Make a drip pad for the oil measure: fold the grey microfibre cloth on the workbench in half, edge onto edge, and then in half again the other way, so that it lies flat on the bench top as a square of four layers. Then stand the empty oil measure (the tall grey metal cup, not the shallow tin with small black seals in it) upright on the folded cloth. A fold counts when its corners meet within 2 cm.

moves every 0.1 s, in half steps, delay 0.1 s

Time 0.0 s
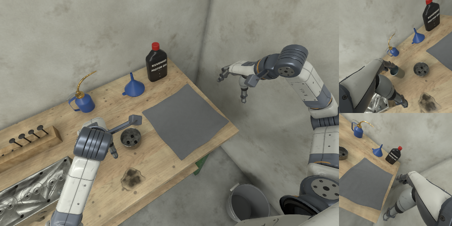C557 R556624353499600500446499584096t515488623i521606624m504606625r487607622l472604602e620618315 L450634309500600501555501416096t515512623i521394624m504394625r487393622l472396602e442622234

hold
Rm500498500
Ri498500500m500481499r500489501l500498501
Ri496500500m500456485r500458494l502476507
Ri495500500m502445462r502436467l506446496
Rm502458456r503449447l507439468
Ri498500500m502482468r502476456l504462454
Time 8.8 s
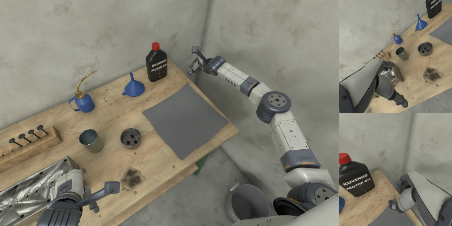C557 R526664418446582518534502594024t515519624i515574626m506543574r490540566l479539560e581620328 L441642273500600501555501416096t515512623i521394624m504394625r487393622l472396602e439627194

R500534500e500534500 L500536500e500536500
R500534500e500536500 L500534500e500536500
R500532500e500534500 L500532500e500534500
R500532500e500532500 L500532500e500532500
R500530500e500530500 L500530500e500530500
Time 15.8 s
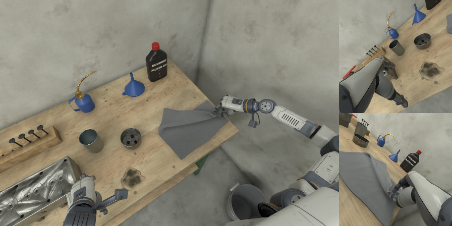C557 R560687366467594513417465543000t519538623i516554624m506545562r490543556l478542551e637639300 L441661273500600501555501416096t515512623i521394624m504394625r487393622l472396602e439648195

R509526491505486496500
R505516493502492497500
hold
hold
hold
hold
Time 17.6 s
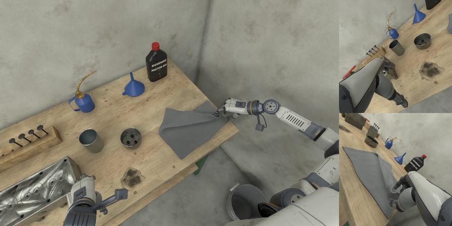C557 R562684363470595513414468539019t515523624i515570625m507544573r490540566l479540559e638638298 L441661273500600501555501416096t515512623i521394624m504394625r487393622l472396602e439648195

R417484510490520486500i500501500m500500501
R402490514489524485500t501498500i500502500
R395494517490526486500e427486573 Le500498500
R397496518490526486500t500498500i500502500
R399494519490526486500
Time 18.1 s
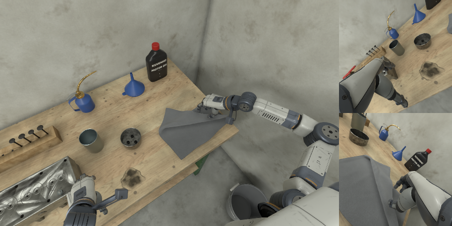C557 R537681367486599508420484558022t515521624i515573625m507544574r490540566l479539559e621636315 L441661273500600501555501416096t515512623i521394624m504394625r487393622l472396602e439648195

R400498518490526486500t500499500i500501500
R404496515490526486500t500499500
R409498514490524486500t500499500i500501500
R434498510494516491500
R458500507497510493500
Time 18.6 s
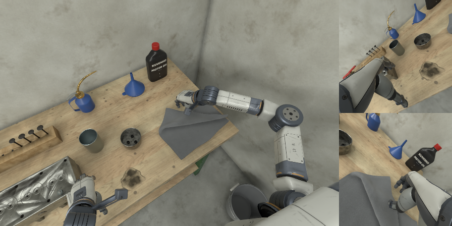C557 R513681370499600501433499575024t515520624i515574625m507544574r490540566l479539559e593632327 L440661273500600501555501416096t515512623i521394624m504394625r487393622l472396602e439648195

R482500505e471490504
R494500501500502500500
hold
hold
hold
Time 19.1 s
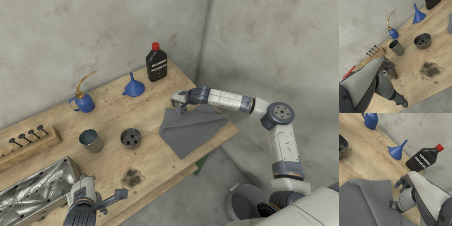C557 R511681371500600500435500576024t515520624i515574625m507544574r490540566l479539559e590631327 L441661273500600501555501416096t515512623i521394624m504394625r487393622l472396602e439648195

hold
R489510505498502499500
R476522513498506499500
R461536521497512498500
R456544525497514498500
R465542519498510496500
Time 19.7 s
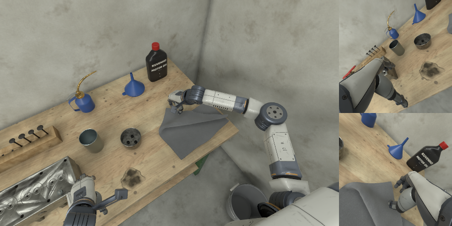C557 R505686374501600498440503580024t515520624i515574625m507544574r490540566l479539559e579634328 L441661273500600501555501416096t515512623i521394624m504394625r487393622l472396602e439648195

R479534512501506498500
R491528506
R497526500
R500520500500500500500
R500514500
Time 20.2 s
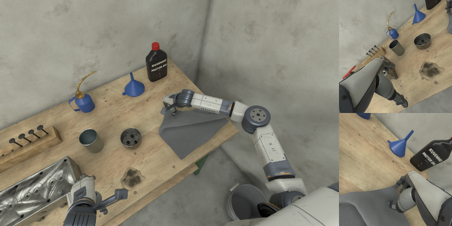C557 R501695376502600498443503582024t515520624i515574625m507544574r490540566l479539559e575637328 L441661273500600501555501416096t515512623i521394624m504394625r487393622l472396602e439648195

R500512500
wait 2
Ri500502501
R502510497
R505508493t500506499i500496500r500500499
R507508490t501512498i501490498m500500497r500500497l500500498
